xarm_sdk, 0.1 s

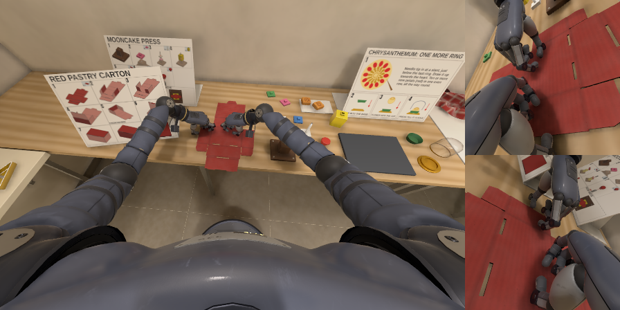R 593 12 0, 8 16 -98, 37 91 18, 7, tips 17 31 105, 18 63 108, 6 44 74, -10 40 66, -21 39 60. L 592 141 0, 2 -8 -100, -23 97 -8, 29, tips 15 -16 108, 16 -75 107, 6 -44 74, -10 -40 66, -22 -39 60. Base. Camera 111 1 614, 50 0 -87, 0 -100 0
right.set_servo_cartesian([592.9, 11.9, 0.2, 169.7, 0.6, 158.1])
right.set_gripper_position(62)
right.move_thumb(17.4, 31.3, 105.2)
right.move_index(17.9, 63.0, 107.8)
right.move_middle(6.4, 43.6, 74.0)
right.move_ring(-9.9, 40.4, 66.1)
right.move_little(-20.9, 39.0, 59.7)
left.set_servo_cartesian([591.6, 140.9, 0.1, -175.5, 0.3, -166.5])
left.set_gripper_position(256)
left.move_thumb(14.9, -15.5, 108.0)
left.move_index(16.4, -75.2, 107.4)
left.move_middle(6.1, -43.8, 74.1)
left.move_ring(-9.9, -40.3, 66.1)
left.move_little(-21.7, -39.1, 60.0)
base.move(0.0, 0.0, 0.0)

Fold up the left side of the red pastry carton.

right.set_servo_cartesian([591.8, 15.0, -13.9, 169.0, 0.0, 158.3])
right.set_gripper_position(71)
right.move_thumb(17.4, 30.3, 108.2)
right.move_index(17.8, 63.3, 107.3)
right.move_middle(6.4, 43.6, 74.1)
right.move_ring(-10.0, 40.5, 66.2)
right.move_little(-20.6, 39.1, 59.8)
left.set_servo_cartesian([593.7, 133.8, 8.0, -175.0, -0.1, -166.5])
left.set_gripper_position(128)
left.move_thumb(16.4, -18.5, 106.9)
left.move_index(16.2, -74.6, 107.5)
left.move_middle(5.9, -44.0, 74.3)
left.move_ring(-10.3, -40.1, 66.3)
left.move_little(-21.6, -39.1, 60.1)
base.move(0.1, 0.0, 0.0)
